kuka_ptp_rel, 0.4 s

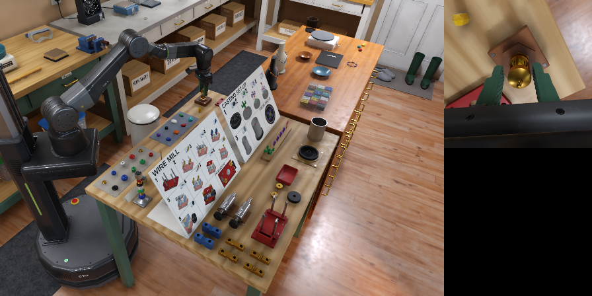R joints -29 67 34 -1 79 9, 729 290 70, 0 0 -100, -36 93 0, 37. Torso joints 478. Base. Camera 468 -1245 1064, 18 72 -67, 98 -20 5

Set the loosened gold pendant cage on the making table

PTP_REL {A1 0.05, A2 0.12, A3 -0.51, A4 0.14, A5 0.43, A6 49.84}
